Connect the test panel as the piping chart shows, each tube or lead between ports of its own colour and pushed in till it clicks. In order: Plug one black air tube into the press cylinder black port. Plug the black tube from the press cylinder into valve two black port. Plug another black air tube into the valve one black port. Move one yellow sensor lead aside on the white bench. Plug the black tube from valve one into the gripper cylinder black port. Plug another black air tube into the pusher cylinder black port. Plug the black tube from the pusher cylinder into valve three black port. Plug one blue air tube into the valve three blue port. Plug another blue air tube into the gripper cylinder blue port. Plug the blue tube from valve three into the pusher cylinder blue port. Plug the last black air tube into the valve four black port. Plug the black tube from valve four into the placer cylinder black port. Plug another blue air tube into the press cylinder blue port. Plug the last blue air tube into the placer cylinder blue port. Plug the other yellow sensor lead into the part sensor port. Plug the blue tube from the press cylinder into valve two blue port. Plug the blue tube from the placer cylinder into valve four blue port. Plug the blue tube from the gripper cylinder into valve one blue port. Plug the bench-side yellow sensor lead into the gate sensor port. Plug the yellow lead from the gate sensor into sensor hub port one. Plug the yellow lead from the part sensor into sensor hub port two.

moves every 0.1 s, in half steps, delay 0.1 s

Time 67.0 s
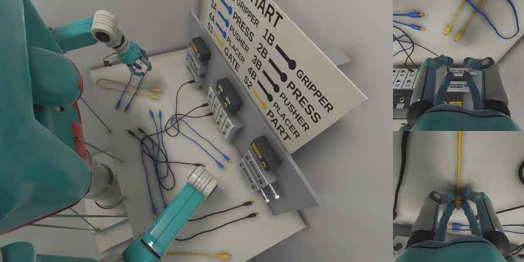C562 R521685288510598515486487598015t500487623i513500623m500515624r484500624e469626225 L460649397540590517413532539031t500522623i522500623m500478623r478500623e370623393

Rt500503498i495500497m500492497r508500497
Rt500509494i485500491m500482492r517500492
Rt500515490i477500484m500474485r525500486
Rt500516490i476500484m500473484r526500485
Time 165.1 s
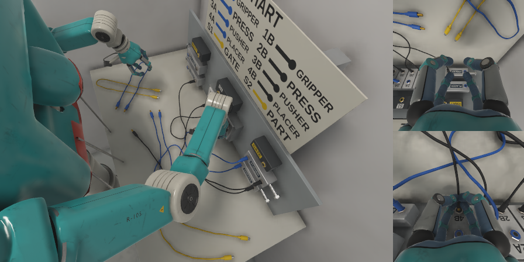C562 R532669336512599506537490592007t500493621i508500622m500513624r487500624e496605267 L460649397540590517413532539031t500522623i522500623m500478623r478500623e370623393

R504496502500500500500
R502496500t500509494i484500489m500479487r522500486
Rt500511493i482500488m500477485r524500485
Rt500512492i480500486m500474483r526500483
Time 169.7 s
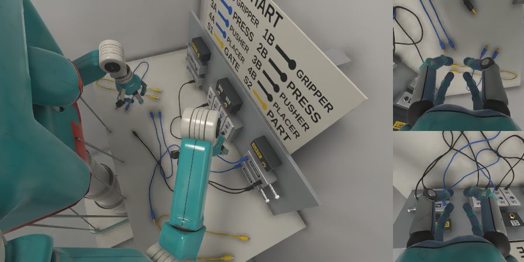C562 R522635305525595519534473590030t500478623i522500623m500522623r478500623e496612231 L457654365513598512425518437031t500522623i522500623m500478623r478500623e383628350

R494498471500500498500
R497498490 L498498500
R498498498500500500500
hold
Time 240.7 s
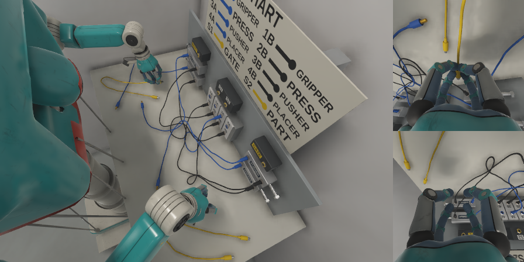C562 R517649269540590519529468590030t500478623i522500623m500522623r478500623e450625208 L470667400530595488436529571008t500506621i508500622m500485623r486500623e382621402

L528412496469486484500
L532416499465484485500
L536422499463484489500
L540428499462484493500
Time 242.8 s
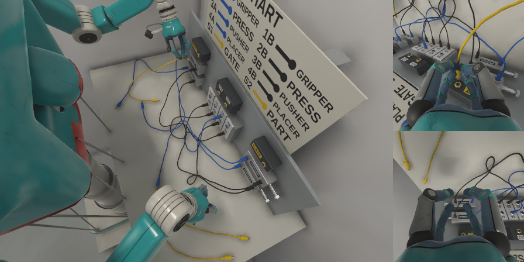C562 R517649269540590519529468590030t500478623i522500623m500522623r478500623e450625208 L497632399534586461413544521007t500506621i508500622m500486623r486500623e413614407

L529498512498502502500
L529500510498502502500
L523502508500500502500
L516502505
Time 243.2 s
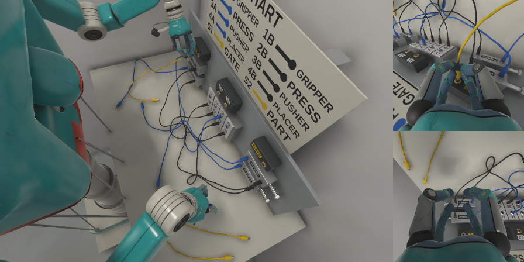C562 R517649269540590519529468590030t500478623i522500623m500522623r478500623e450625208 L503633401532586459412543521007t500506621i508500622m500486623r486500623e419611408

L512500503
L508498503
hold
hold
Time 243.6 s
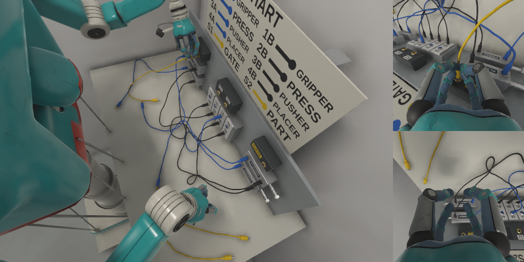C562 R517649269540590519529468590030t500478623i522500623m500522623r478500623e450625208 L505634402531586460412542521008t500506621i508500622m500485623r486500623e422610408

L506496504
L510496507
L513496507
L515496509
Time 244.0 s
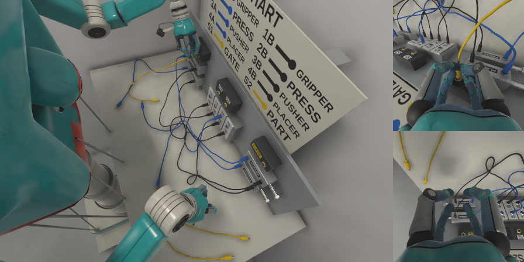C562 R517649269540590519529468590030t500478623i522500623m500522623r478500623e450625208 L506633402531586459412542522008t500506621i508500622m500485623r486500623e422609408

L517494509
L517494511
L515496509
hold
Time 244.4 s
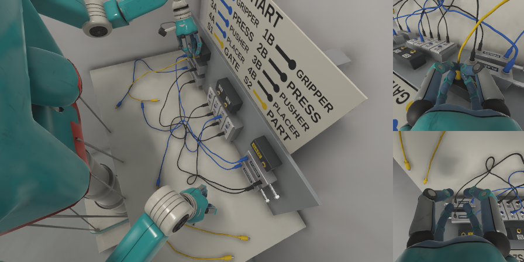C562 R517649269540590519529468590030t500478623i522500623m500522623r478500623e450625208 L507634403530586459412541522008t500506621i508500622m500485623r486500623e424608409

hold
hold
L502496502
L494496498
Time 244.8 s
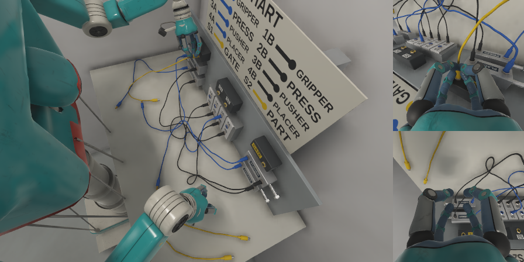C562 R517649269540590519529468590030t500478623i522500623m500522623r478500623e450625208 L507634403530586459412541522008t500506621i508500622m500485623r486500623e424608409

L494498498
hold
L494496498
hold
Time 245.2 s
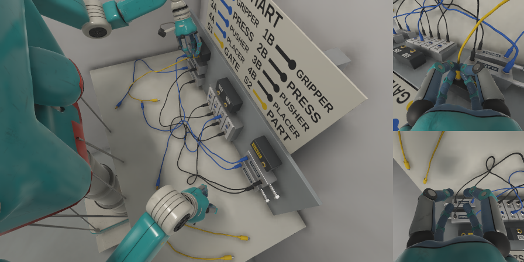C562 R517649269540590519529468590030t500478623i522500623m500522623r478500623e450625208 L507634403532586460412542521008t500506621i508500621m500485623r486500623e423609409

Li480500487r524500485
L496498498t500494495i487500491m500518489r518500489
L498498500t500506500i502500498m500504496r504500496
Lt500514502i512500501m500494499r493500499
L496496498t500515503i514500502m500493500r492500500
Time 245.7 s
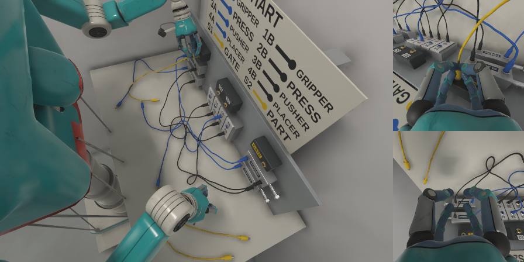C562 R517649269540590519529468590030t500478623i522500623m500522623r478500623e450625208 L507634403531586460412542521011t500509620i509500621m500485623r486500623e423609409

L492494497t500513503i513500503m500492501r491500501
L490490495500502500500t500505501i506500501m500496501
L487478493498508494500t500501500r498500501
L481468492499516488500
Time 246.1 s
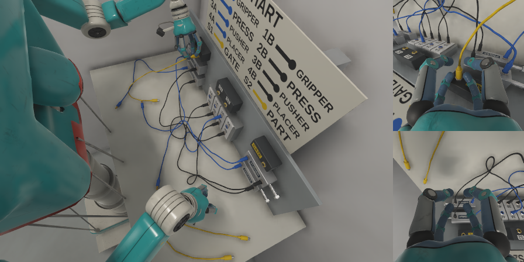C562 R517649269540590519529468590030t500478623i522500623m500522623r478500623e450625208 L506632402531586459412543522032t500523623i522500623m500478623r477500623e422609409

L471462490498528478500t500499500r501500500
L465460485495536467500
L463464485493538459500
L461470483491536457500e453524490
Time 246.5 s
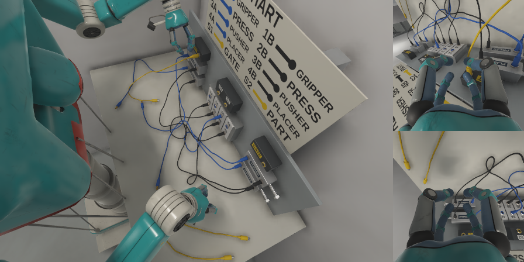C562 R517649269540590519529468590030t500478623i522500623m500522623r478500623e450625208 L500624399538578450429559538031t500522623i522500623m500478623r478500623e416611410

L457476483493536455500e449528482
L455482480498534452500
L453486480502530452500
L451490480504528452500
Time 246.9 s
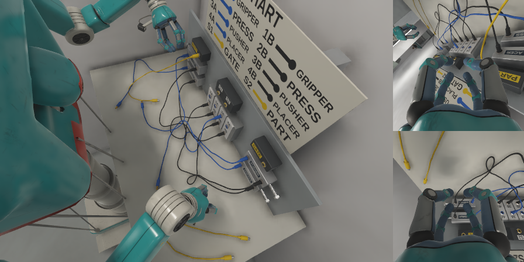C562 R517649269540590519529468590030t500478623i522500623m500522623r478500623e450625208 L491620395547561437465579550031t500522623i522500623m500478623r478500623e405617407

L450494478508526450500
L450498478512524451500
L448502478514522451500
L446504478518522453500
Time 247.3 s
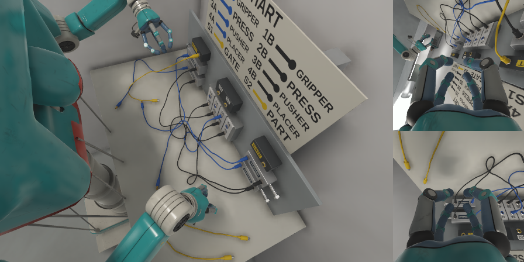C562 R517649269540590519529468590030t500478623i522500623m500522623r478500623e450625208 L480619391555547431504581559031t500522623i522500623m500478623r478500623e392621402

L446508478522520454500e439514457
L446512478526518456500e439512453
L444516476529518458500e437506457
L442518477533518462500e435500461
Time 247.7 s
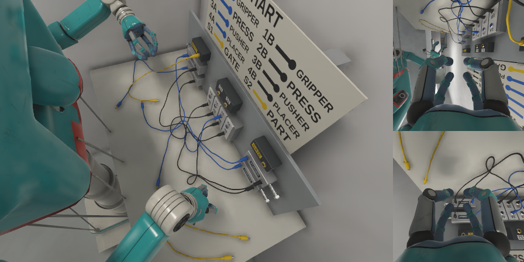C562 R517649269540590519529468590030t500478623i522500623m500522623r478500623e450625208 L468621386560540431538562568031t500522623i522500623m500478623r478500623e378625393

L443522480537518467500e437496463
L445526480541518469500e439492465
L445530480542518475500e438490469
L445534480544518481500
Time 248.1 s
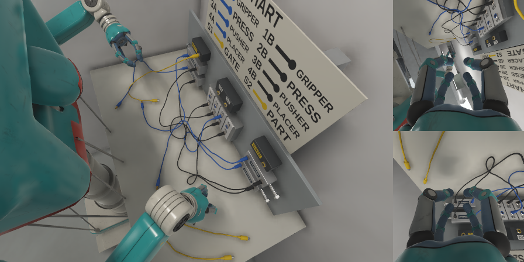C562 R517649269540590519529468590030t500478623i522500623m500522623r478500623e450624208 L456627382561544435559530575031t500522623i522500623m500478623r478500623e364624385

L449538482545520485500
L451540484547522490500
L455544486546522498500
L457546489546522504500e464480493
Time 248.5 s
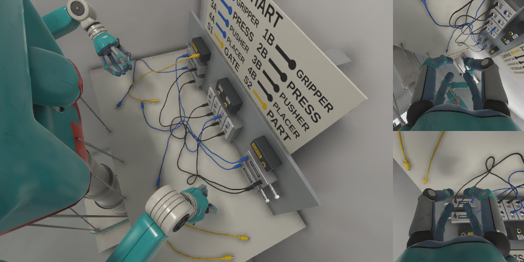C562 R517649269540590519529468590030t500478623i522500623m500522623r478500623e450625208 L445636378557560443571498570031t500522623i522500623m500478623r478500623e352620380

L461548491545522510500
L465550491545524514500e476478522
L468554494543522519500e482474553
L472556496540520523500e497478566
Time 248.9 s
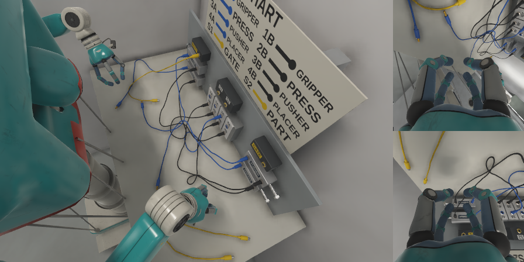C562 R517649269540590519529468590030t500478623i522500623m500522623r478500623e450625208 L437647377543580459583483553031t500522623i522500623m500478623r478500623e345616382

L476556498538518529500
L478558498536514533500
L484560501533508537500
L488560503529504536500e554530500
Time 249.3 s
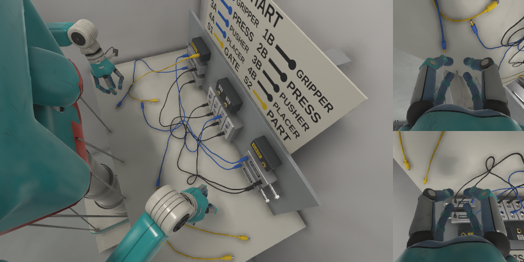C562 R517649269540590519529468590030t500478623i522500623m500522623r478500623e450625208 L431661376520596479592490539031t500522623i522500623m500478623r478500623e348614392

L494550506524502530500e551526494
L496538504518500523500
L498524502511500515500
L498512500
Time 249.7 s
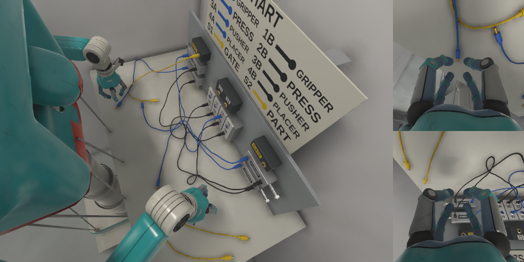C562 R517649269540590519529468590030t500478623i522500623m500522623r478500623e450625208 L429672378499600495593503537031t500522623i522500623m500478623r478500623e358619392

L500502500
L500498500500500500500
hold
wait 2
L502512504496500502500e505496516
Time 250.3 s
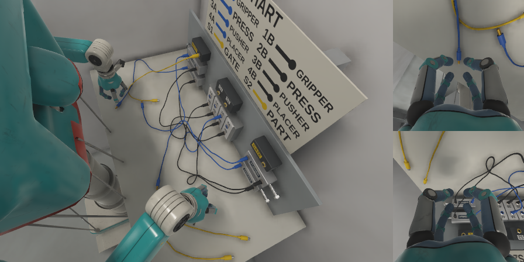C562 R517649269540590519529468590030t500478623i522500623m500522623r478500623e450625208 L430672378498600496593504537031t500522623i522500623m500478623r478500623e359620392

L503526508490500503500e512492531
L505538512486500505500
L505542512486500505500
L503540508490500503500
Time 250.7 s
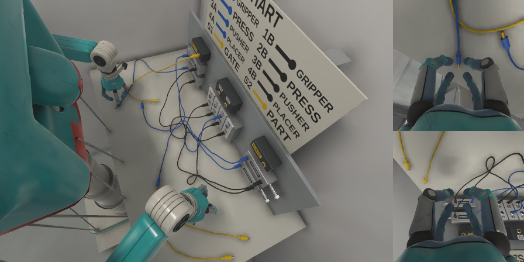C562 R517649269540590519529468590030t500478623i522500623m500522623r478500623e450625208 L430678379495599490593508537031t500522623i522500623m500478623r478500623e361619396

L504534504494500502500
L502522502
L500510502498500500500
L498504500
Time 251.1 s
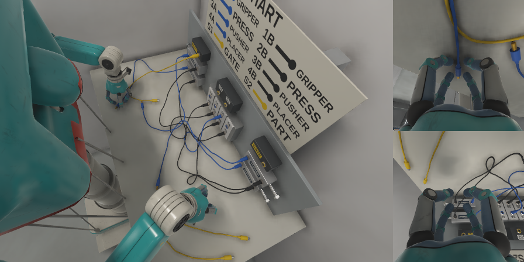C562 R517649269540590519529468590030t500478623i522500623m500522623r478500623e450625208 L431685380493599484592512536031t500522623i522500623m500478623r478500623e364620396

hold
hold
Li500500501
Lt500502501
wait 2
L498500498t500496500i496500500m500505500r505500500
hold
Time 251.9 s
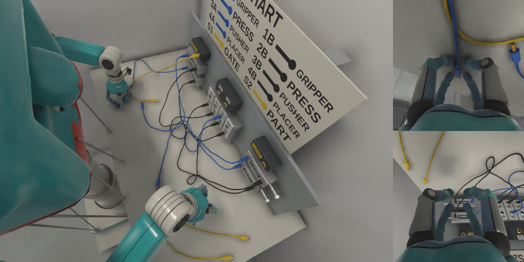C562 R517649269540590519529468590030t500478623i522500623m500522623r478500623e450625208 L431686381494599484593511536030t500521623i521500623m500478623r478500623e363620397

Lt500495500i495500500m500505500r505500500
Lt500496500i496500500m500505500r505500500
Lt500496500i496500500m500505500r505500500
L498498500t500496500i496500500m500505500r505500500
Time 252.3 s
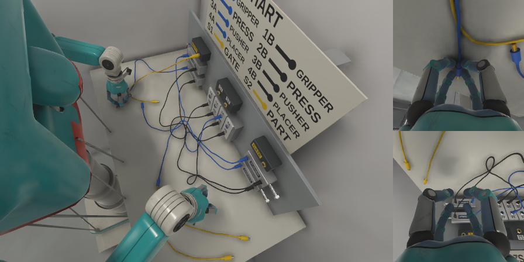C562 R517649269540590519529468590030t500478623i522500623m500522623r478500623e450625208 L431686380494598484593512536018t500515623i516500623m500484623r484500623e364620396

Lt500496501i496500501m500503500
Li495500500m500500499r500500499
Lt500501500i495500500m500500499r500500499
Lt500496498i494500497m500508497r508500497
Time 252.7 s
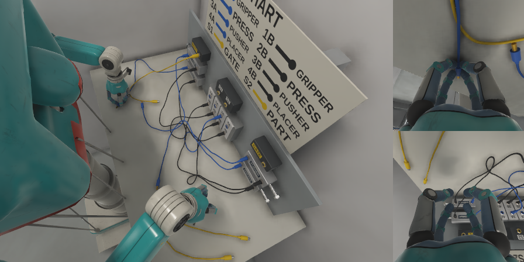C562 R517649269540590519529468590030t500478623i522500623m500522623r478500623e450625208 L431686380494598484593512536014t500512624i512500624m500485624r485500624e364620397

L498500500t500489494i486500492m500517492r517500492
Lt500484491i480500486m500523487r523500487
Lt500487493i483500489m500519490r520500489
Lt500487492i482500488m500521487r522500487
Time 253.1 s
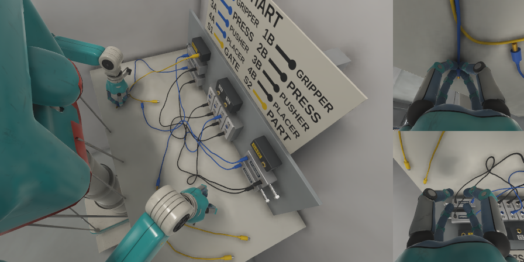C562 R517649269540590519529468590030t500478623i522500623m500522623r478500623e450625208 L431686380494598484593512536010t500510623i510500622m500487623r487500623e363620397

Lt500488493i485500491m500521488r521500488
L500494500500496500500t500487492i483500490m499523486r523500486
L500486498500492500500t500485491i481500488m499525484r525500484
L504462494498484498500t500488492i484500490m499522486r522500486
